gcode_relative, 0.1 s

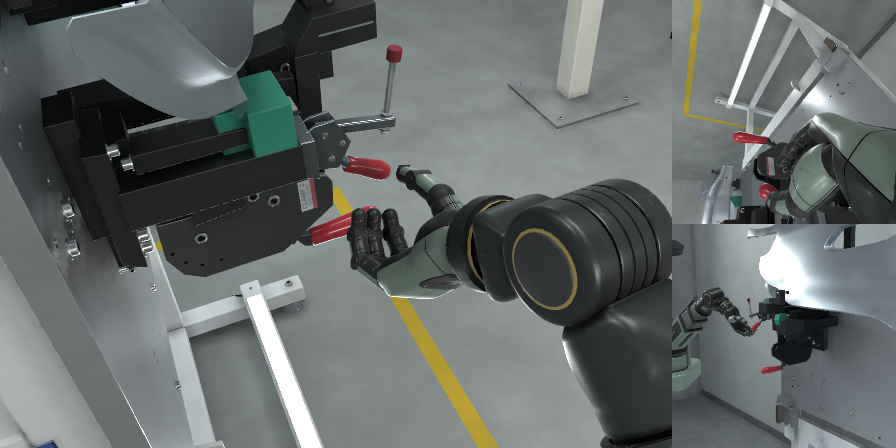R 524 -388 1311, 68 -73 0, 34 32 -89, 31, tips 15 25 125, 21 69 126, 4 71 125, -12 70 121. Camera 347 37 1701, 37 -65 -67, -90 -42 -9

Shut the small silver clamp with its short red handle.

G91 G1 X1.6 Y-1.3 Z1.3 A0.0 B-0.5 C0.4 S29.8
